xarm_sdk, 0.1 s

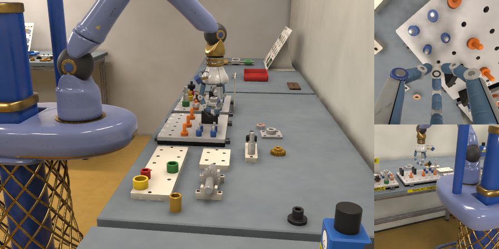R 481 148 85, 0 0 -100, -45 89 0, 20, tips 0 -18 146, 15 9 146, -15 9 146. Base. Camera 578 -1182 446, -14 94 -30, 99 14 -1
arm.set_servo_cartesian([481.3, 148.3, 84.9, -180.0, 0.1, -152.9])
arm.set_gripper_position(118)
arm.move_thumb(0.0, -17.8, 146.4)
arm.move_index(15.3, 9.0, 145.9)
arm.move_middle(-15.4, 9.2, 145.9)
base.move(0.0, 0.0, 0.0)

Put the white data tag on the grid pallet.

arm.set_servo_cartesian([483.9, 161.3, 75.7, -180.1, 0.4, -152.8])
arm.set_gripper_position(29)
arm.move_thumb(0.0, -1.5, 138.7)
arm.move_index(-3.3, -2.2, 134.9)
arm.move_middle(2.6, -3.8, 133.9)
base.move(0.0, 0.1, 0.0)
